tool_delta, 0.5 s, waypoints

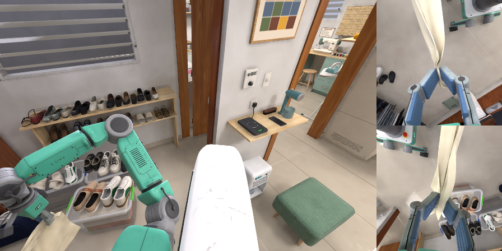R -518 587 256, 0 100 0, -99 0 16, 4. L -579 587 -117, 1 100 -1, 99 -1 -17, 4. Base. Camera 1030, -2 58 81, 100 3 0

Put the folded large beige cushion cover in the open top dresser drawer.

R500498499500500500496 L500502499500500500497 B516501498
